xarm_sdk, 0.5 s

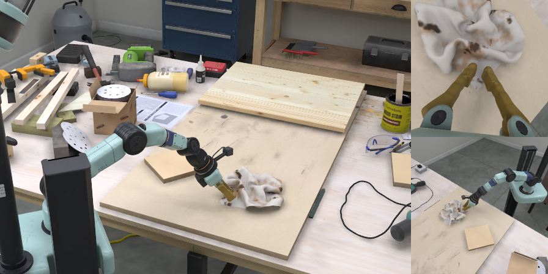R 140 -508 47, -8 -58 -81, -99 12 0, 13. Camera -1238 141 1077, 81 -33 -48, -37 -93 2
arm.set_servo_cartesian([140.3, -507.8, 47.2, 179.7, -36.0, -96.9])
arm.set_gripper_position(110)

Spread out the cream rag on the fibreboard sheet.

arm.set_servo_cartesian([141.0, -508.0, 40.7, 179.8, -36.0, -96.9])
